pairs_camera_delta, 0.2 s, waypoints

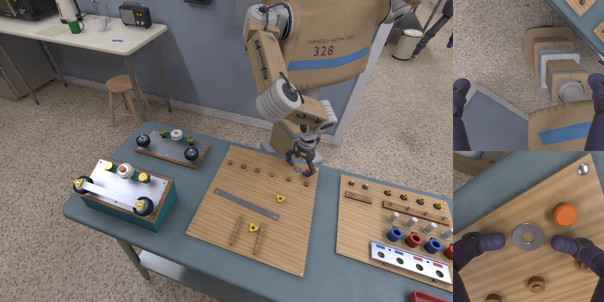R 291 78 1001, 0 70 71, 60 57 -56, 44, tips 0 -31 130, 0 30 130. L 648 -324 761, 0 70 71, -93 26 -26, 126, tips 0 75 146, 0 -74 147. Base. Camera 1653, 0 -70 -71

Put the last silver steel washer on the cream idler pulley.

R: position x=+0 y=+1 z=+1 rotation rx=-0.1 ry=+0.0 rz=-0.2 grip=-12 thumb thumb_x=+0 thumb_y=+7 thumb_z=+1 index index_x=+0 index_y=-5 index_z=+1 | L: position x=+0 y=+0 z=+0 rotation rx=-0.1 ry=+0.0 rz=+0.0 | base forward=+0 left=+0 turn_left=+0.1
